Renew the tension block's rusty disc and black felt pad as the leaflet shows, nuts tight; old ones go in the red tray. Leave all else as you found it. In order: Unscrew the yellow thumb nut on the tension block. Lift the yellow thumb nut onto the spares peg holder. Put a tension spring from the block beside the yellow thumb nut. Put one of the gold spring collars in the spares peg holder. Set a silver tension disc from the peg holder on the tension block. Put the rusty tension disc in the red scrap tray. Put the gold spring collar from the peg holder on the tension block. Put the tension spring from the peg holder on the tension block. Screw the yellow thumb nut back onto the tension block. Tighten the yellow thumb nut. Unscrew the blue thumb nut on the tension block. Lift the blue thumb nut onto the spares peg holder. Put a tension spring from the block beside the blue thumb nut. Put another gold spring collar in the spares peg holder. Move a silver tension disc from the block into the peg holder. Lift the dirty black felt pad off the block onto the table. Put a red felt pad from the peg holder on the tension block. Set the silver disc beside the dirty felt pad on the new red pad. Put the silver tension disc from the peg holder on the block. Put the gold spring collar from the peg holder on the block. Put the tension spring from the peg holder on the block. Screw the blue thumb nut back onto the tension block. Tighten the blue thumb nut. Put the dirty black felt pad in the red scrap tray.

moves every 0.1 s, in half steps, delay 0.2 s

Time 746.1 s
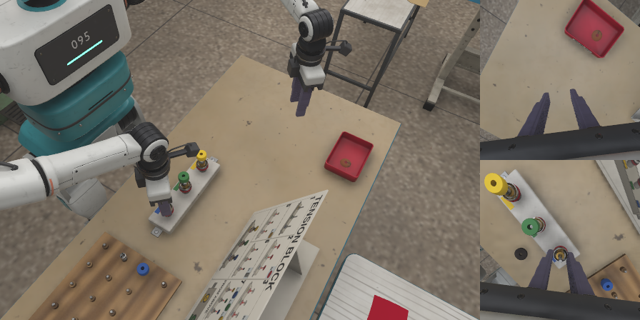C556 R460716361500600500524500403029e404625318 L545700432500600501521501402044e507626496

R484456480500500500503
R470474459
R457496443
R453512436500500502496
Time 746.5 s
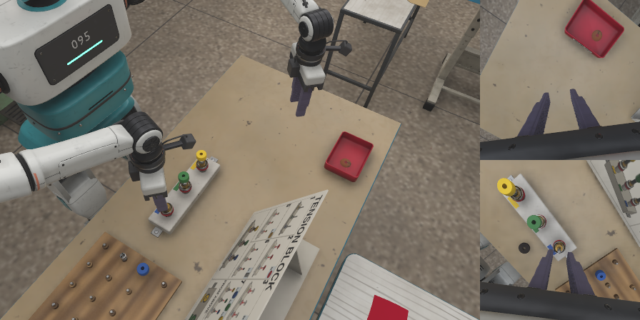C556 R459707359500600500524500403029e399621316 L545700432500600501521500402044e507626496

R453520436500500502495
R456526441e439512478
R461528446500500500505e444512484
R466526451e452514487
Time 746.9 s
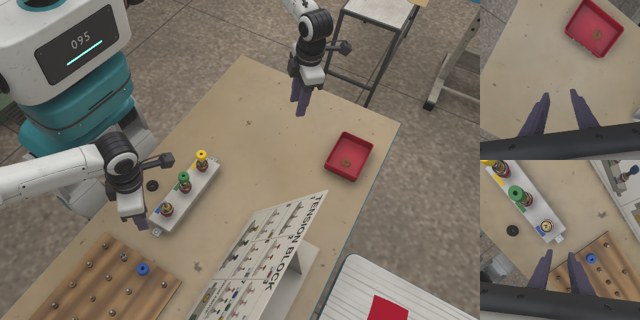C556 R449708346500600500524500403032e385623310 L545700432500600501521500402044e507626497

R469526456
R475530464
R479532473
R487532483
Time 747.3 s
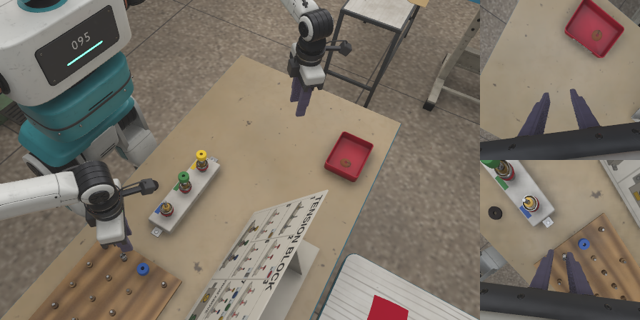C556 R440714335500600500524500403027e373626307 L545700432500600501521501402044e507626497

R493530492
R498528498
R500522502
R500516502
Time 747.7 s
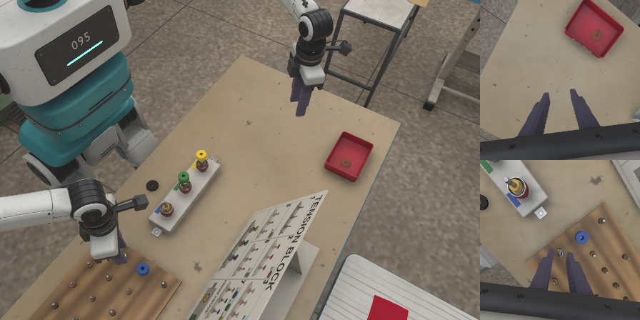C556 R437721331500600500524500403027e370630306 L545700432501600501521501402044e507626497

R500510500
hold
hold
hold
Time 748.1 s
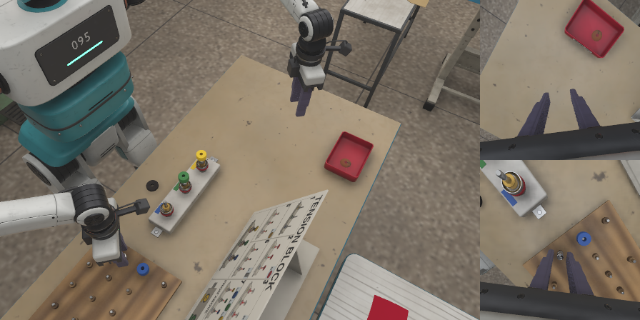C556 R437725331500600500524500403027e371631306 L545700432501600501521501402044e507626496

hold
hold
R500500500500500500483
hold
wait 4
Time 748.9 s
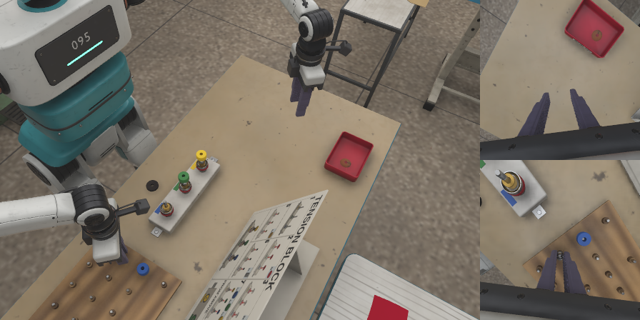C556 R437725331500600500524500403014e371631306 L545700432501600501521501402044e507626496

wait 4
R500496500
R500490500
R500480500
R500474500
R502464502
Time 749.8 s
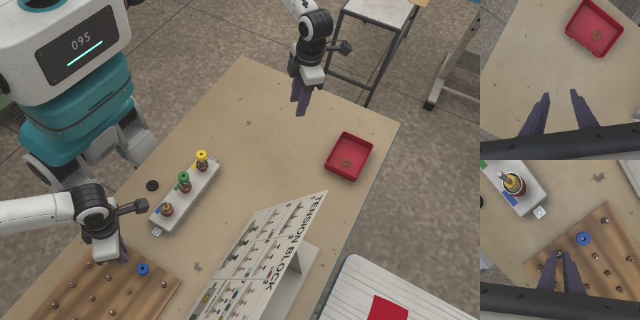C556 R437724331500600500524500403014e371631306 L545700432500600501521501402044e507626496

R507458508
R515454518e515474505
R522454529e529470508
R532460540
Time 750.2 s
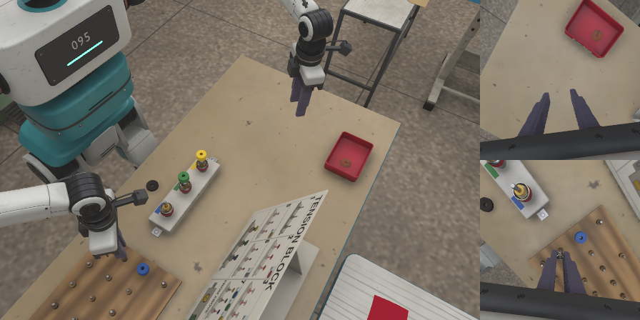C556 R438715332500600500524500403014e370628306 L545700432501600501521501402044e507626496

R537468547
R536474551
R536480551
R535486547
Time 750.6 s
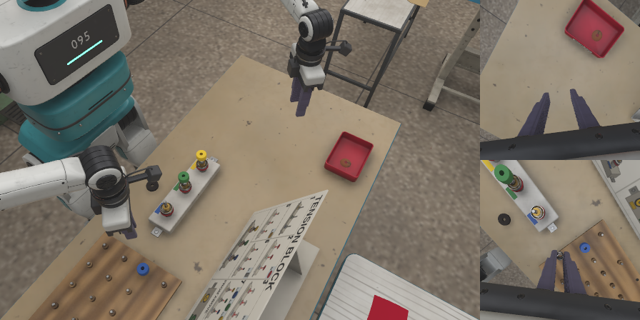C556 R445707341500600500524500403014e378623308 L545700432501600501521501402044e507626496

R533490544
R530496541e542488522
R526498539
R523500534
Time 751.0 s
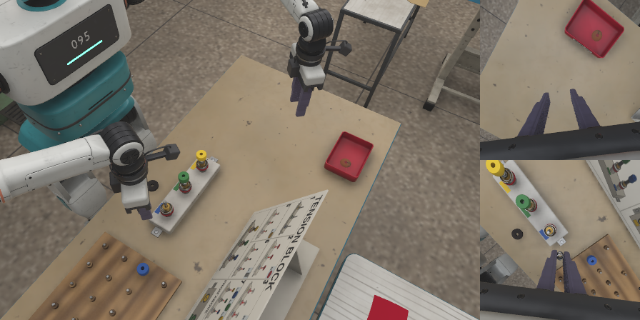C556 R453704351500600500524500403014e390620312 L545700432501600501521501402044e507626496

R520502529
R518504522
R514506519
R510510512
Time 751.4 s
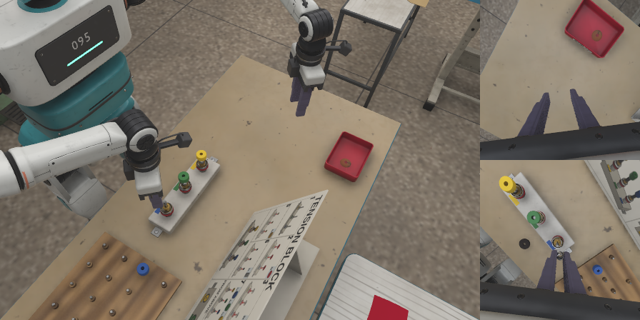C556 R458704358500600500524500403014e398619316 L545700432501600501521501402044e507626496

R507512506
R502510502
R500506500
R500504500
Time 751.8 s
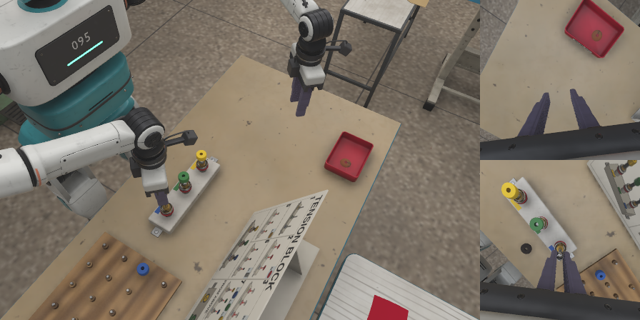C556 R460706361500600500524500403014e401620318 L545700432501600501521501402044e507626496

hold
hold
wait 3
R502502498
R502504498
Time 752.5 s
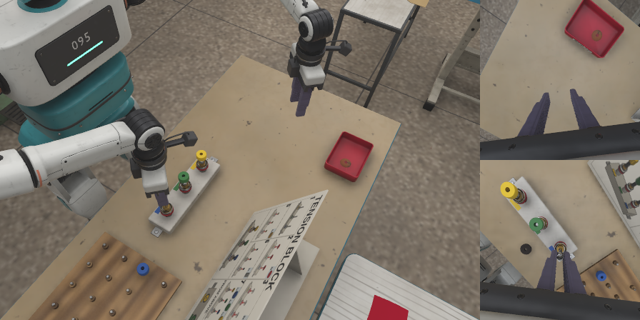C556 R460707361500600500524500403014e401620318 L545700432500600501521501402044e507626497

R500506500
R498506500
R500506500
R500506498
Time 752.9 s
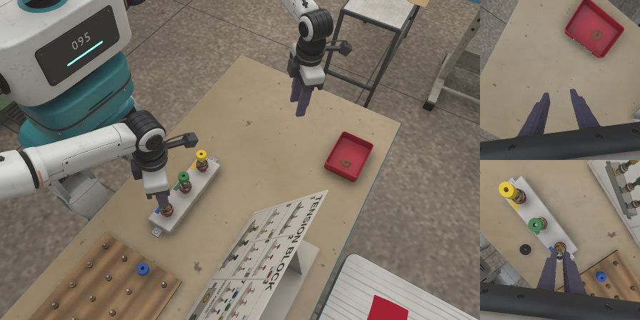C556 R460708361500600500524500403014e402621318 L545700432500600501521501402044e507626497

R500504500
R500504500
R500504500
hold
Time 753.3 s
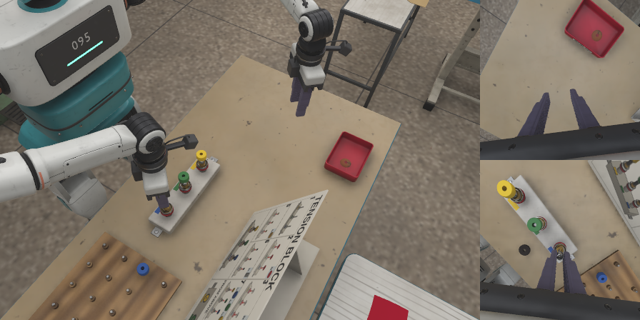C556 R460709360500600500524500403014e402621318 L545700432501600501521501402044e507626497

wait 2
R500502500
R500506500
R500512500
R500514500
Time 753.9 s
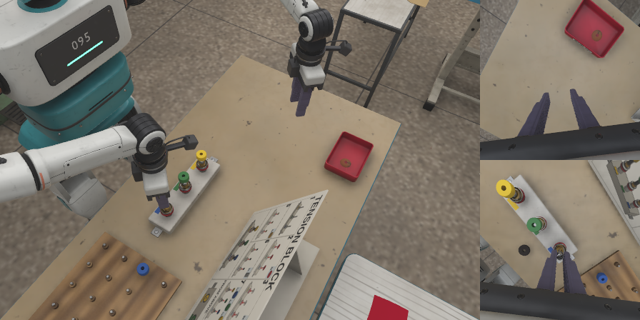C556 R460710360500600500524500403014e402622318 L545700432501600501521501402044e507626497

R500516500
R498518500
R500510500
R500506500
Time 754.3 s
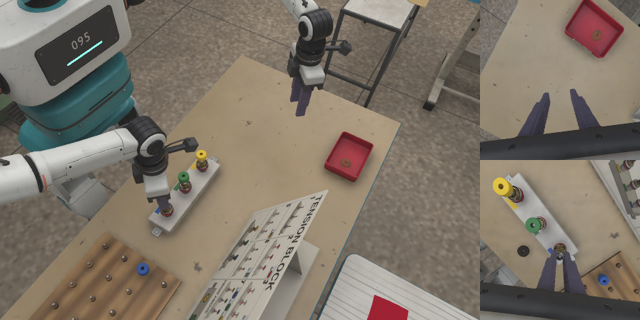C556 R460713360500600500524500403014e402623318 L545700432501600501521501402044e507626497

hold
hold
hold
hold
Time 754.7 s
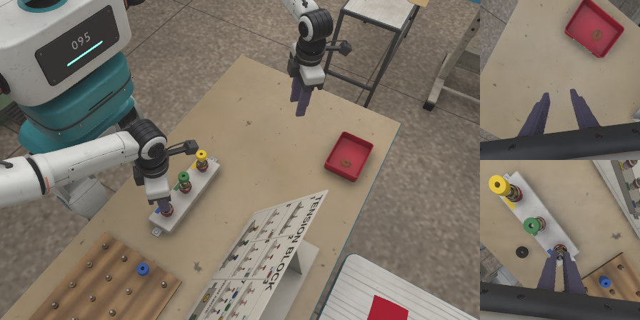C556 R460714360500600500524500403014e403624318 L545700432501600501521501402044e507626497

hold
R500500500500500500515
R500500500500500500513
hold
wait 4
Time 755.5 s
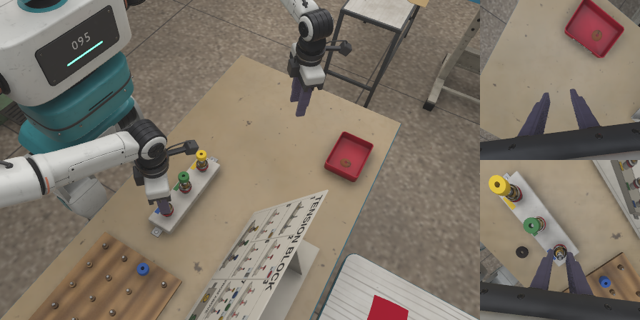C556 R460714360500600500524500403027e403624318 L545700432501600501521501402044e507626497

hold
R498496500500498500500
R498490500500494500500
R500480500500488500500
R500472500500484500500
R499468496500478500500
R496472489500472500505
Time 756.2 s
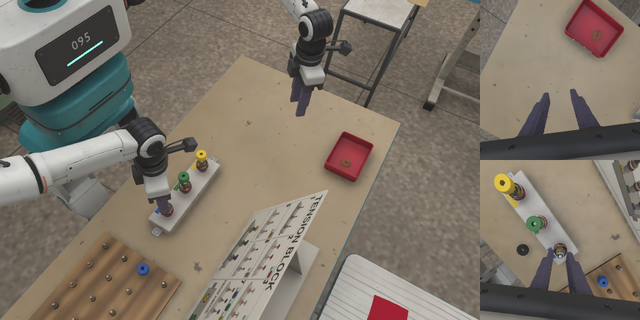C556 R460712360500600500529500404027e402623318 L545700432501600501521501402044e507626497

R495484478500468500500
R494494470500466500500
R495500468500466500500
R495500468500464500506
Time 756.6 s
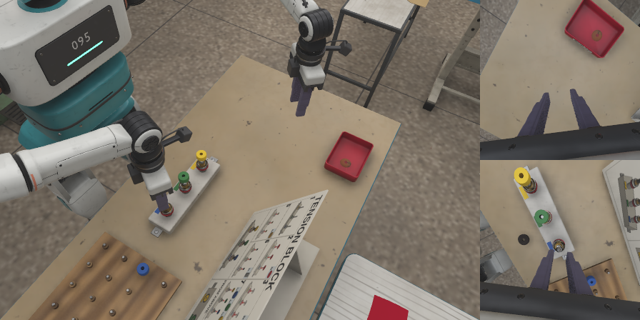C556 R459706358500600500547500412027e399621316 L545700432500600501521501402044e507626497

R495500468500464500500e481500492
R493500468500466502500
R493500468500466502500
R491502465500464500503
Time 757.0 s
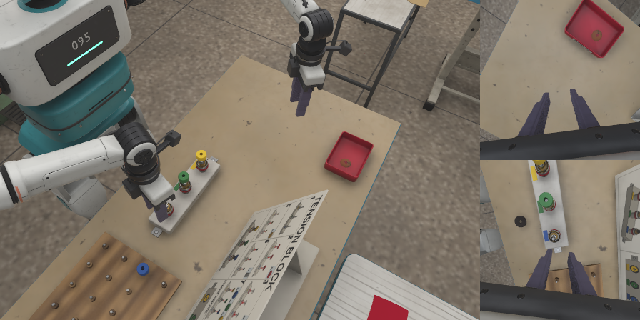C556 R458706351500600500570500428034e394623314 L545700432500600501521501402044e507626497

R490506463500464500500
R490512463500466500500
R490516463500466500500
R488518461498464500503
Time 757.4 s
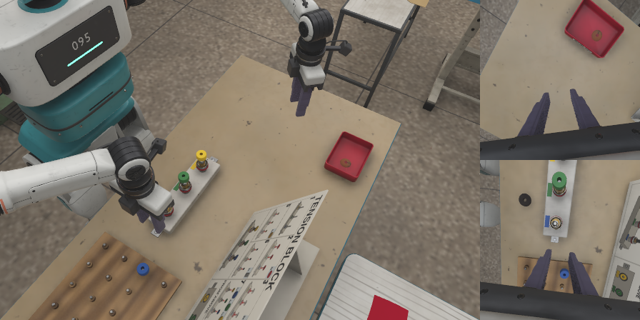C556 R456707343500600500586500449037e389624311 L545700432500600501521501402044e507626497

R489518459498464500500
R490520461500466500500
R490520461500466500500
R492518463500468500500
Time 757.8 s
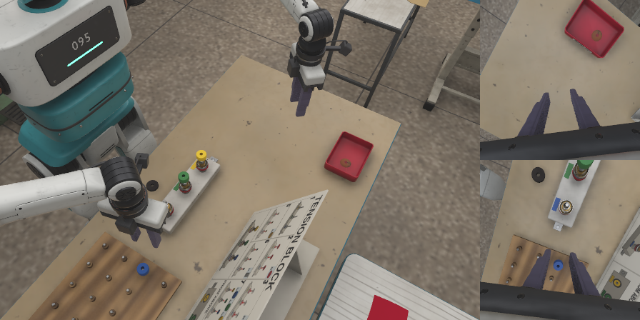C556 R453710335500600500597500474040e384628309 L545700432500600501521500402044e507626497

R493518468500472500500e489504495
R492520472500474500505
R495524478498476500500
R496530489500478500500
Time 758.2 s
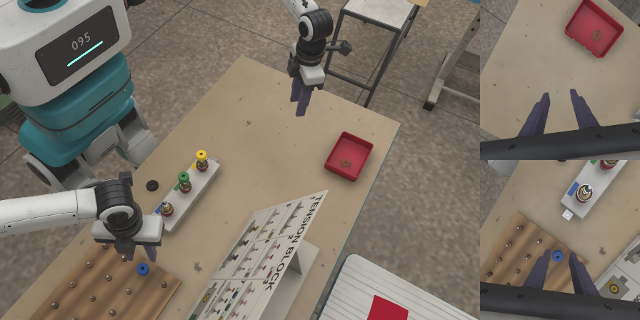C556 R451715327500600500600500499040e380630308 L545700432501600501521500402044e507626496

R499530496500482500500
R498528498498486500497
R498526498500488500500
R500522498500490500500
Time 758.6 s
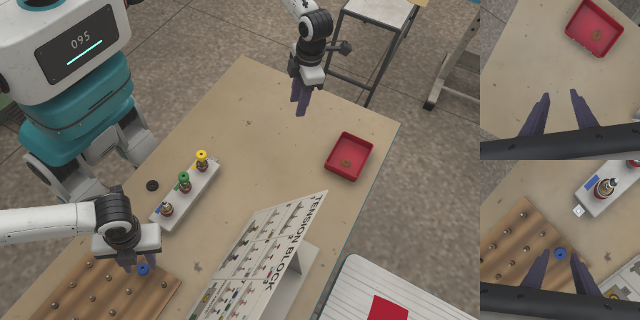C556 R450721324500600500599500515045e380633307 L545700432500600501521501402044e507626496

R502516498500494500500
R500510500500496500500
hold
hold
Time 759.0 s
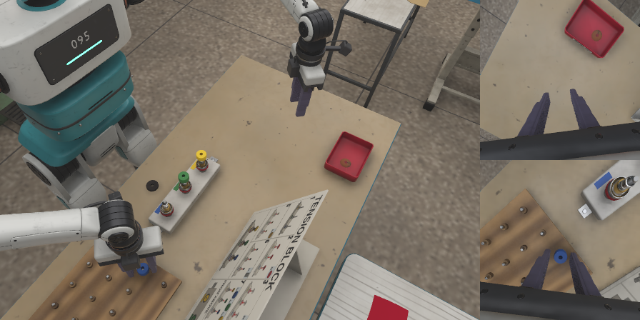C556 R450726324500600500597500523042e380635307 L545700432501600501521501402044e507626496

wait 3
R500500502500500500492
R502500502500500500473
hold
hold
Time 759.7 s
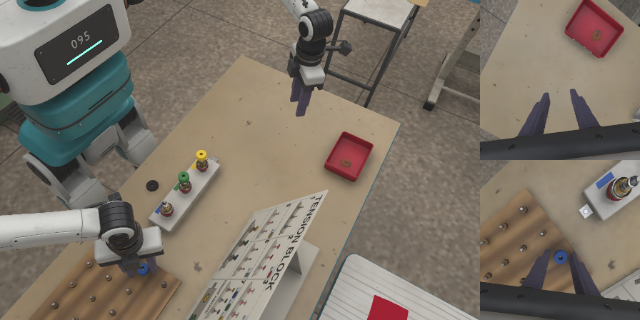C556 R450726324500600500597500524042e380635307 L545700432501600501521501402044e507626497

hold
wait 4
R500496500500498500500
R500490502500494500500
R500480502500490500500
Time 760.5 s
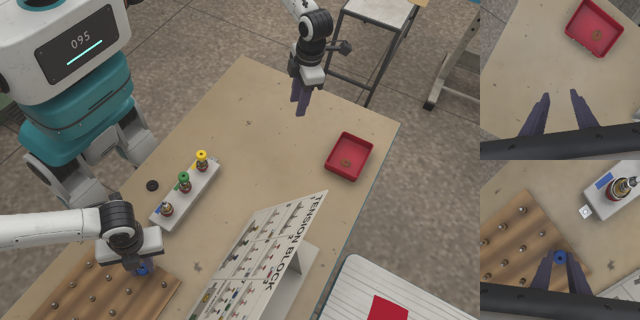C556 R450726324500600500597500524026e381635307 L545700432501600501521501402044e507626496

R502470502500486500500
R500462502500480500500
R500458502500476500500
R502458509500472500500
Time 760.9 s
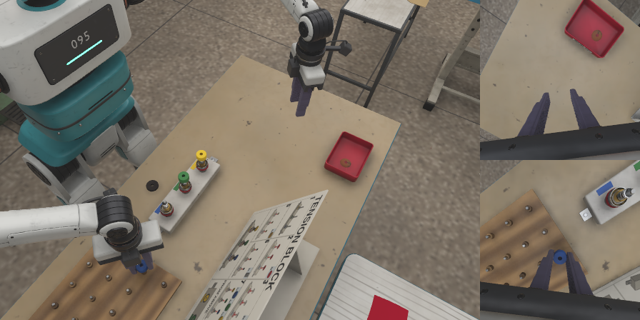C556 R451721325500600500595500533026e380634307 L545700432500600501521501402044e507626496

R504462517500468502500
R507472526500464502500
R509482533500464500500e515484507
R509484533500464500500
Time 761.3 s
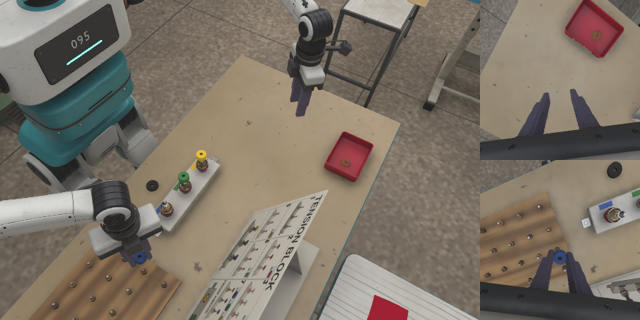C556 R451712327500600500585500553026e379630307 L545700432501600501521501402044e507626496

R509484535500464500500
R507484534502464500500
R507486534502462500500
R508486537500462500500
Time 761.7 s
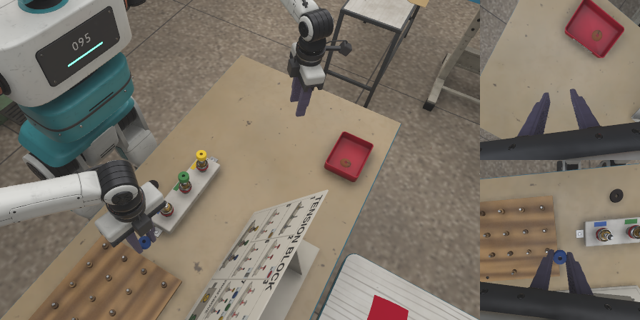C556 R453708335500600500566500575026e383628309 L545700432500600501521501402044e507626497

R508488537500464500500
R509490535500464500500
R509494535500464500500
R511496535500464500500
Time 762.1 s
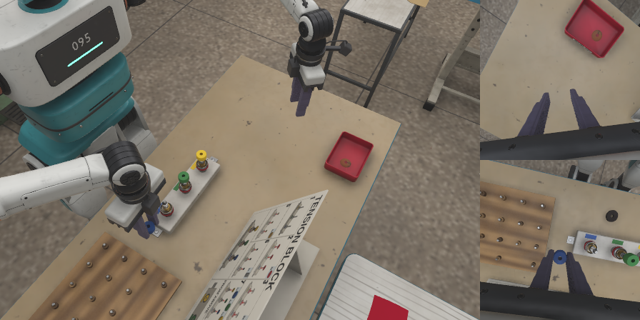C556 R455705343500600500542500591026e387627310 L545700432501600501521501402044e507626496

R511498535500464500500
R509500535502464500500
R509500533502466500500e524494511
R510500531500468500500
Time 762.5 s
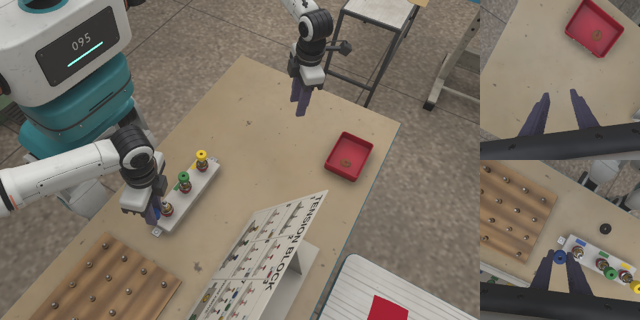C556 R457705351500600500516500599026e392626312 L545700432501600501521501402044e507626496

R510500531500470498500
R508502528500472498500
R507500524500474500500
R506500520500478500500
